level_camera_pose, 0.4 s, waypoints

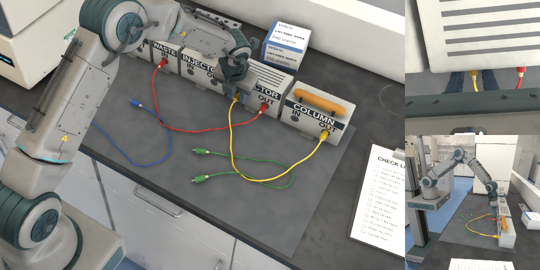R 121 938 867, 13 97 20, 86 0 -51, 28. Base. Camera 1804, 2 79 61, 100 -3 0
R530735467513597520586500449028 B500500500

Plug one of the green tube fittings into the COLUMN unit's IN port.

R528729463511597521589500454028
